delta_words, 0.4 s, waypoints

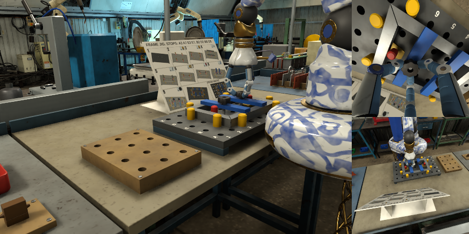R 219 200 923, 0 100 0, -73 0 -68, 31, tips 0 -24 146, 21 13 146, -20 11 146. Base. Camera 298, -1 29 96, 100 2 0

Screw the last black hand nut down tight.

R right 1 near 2 cw 49 close 14t500522489i475484485m525485485 B500500500
